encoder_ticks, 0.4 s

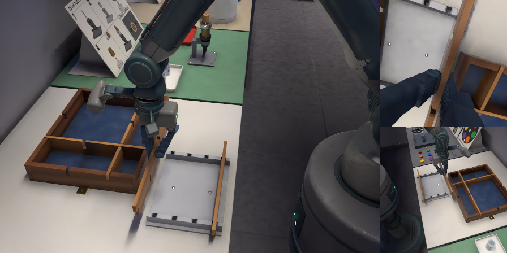R joints -2 35 112 0 33 83, 533 20 962, 0 0 -100, 99 15 0, 7. Torso joints 266. Camera 242 648 1597, 23 -74 -63, -95 -31 1
2022,2442,3325,2049,2426,2998,7,266

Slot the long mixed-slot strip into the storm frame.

2060,2520,3164,2049,2508,2960,0,266
